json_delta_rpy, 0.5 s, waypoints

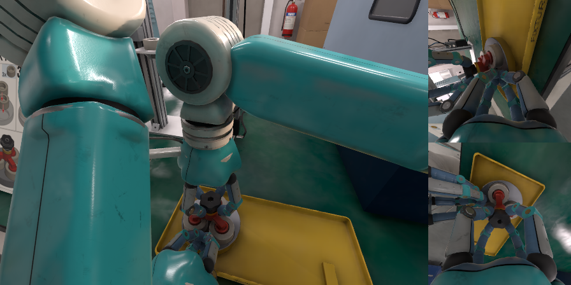R 344 60 77, 0 -2 -100, 89 -45 1, 31, tips 0 -22 122, 22 0 122, 0 22 123, -22 0 123. L 298 65 32, 85 -4 -52, -40 -69 -61, 0, tips 0 5 122, 5 0 124, 0 -5 124, -4 0 123. Base. Head 12 36. Camera 161 17 330, 79 16 -59, 20 -98 0

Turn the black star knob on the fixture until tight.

{"right": {"position": {"x": 0.0, "y": 3.1, "z": 1.4}, "rotation": {"roll": 0.3, "pitch": 0.0, "yaw": -0.6}, "grip": 0.27, "thumb": {"thumb_x": 0.0, "thumb_y": -2.5, "thumb_z": 0.1}, "index": {"index_x": 2.3, "index_y": 0.0, "index_z": 0.1}, "middle": {"middle_x": 0.0, "middle_y": 2.5, "middle_z": 0.2}, "ring": {"ring_x": -2.6, "ring_y": 0.0, "ring_z": 0.3}}, "left": {"position": {"x": -10.1, "y": 1.0, "z": 8.7}, "rotation": {"roll": -0.1, "pitch": 0.7, "yaw": -0.1}, "thumb": {"thumb_x": 0.0, "thumb_y": -29.3, "thumb_z": -25.9}, "index": {"index_x": -40.8, "index_y": 0.0, "index_z": -44.6}, "middle": {"middle_x": 0.0, "middle_y": 41.8, "middle_z": -45.7}, "ring": {"ring_x": 40.2, "ring_y": 0.0, "ring_z": -45.0}}}
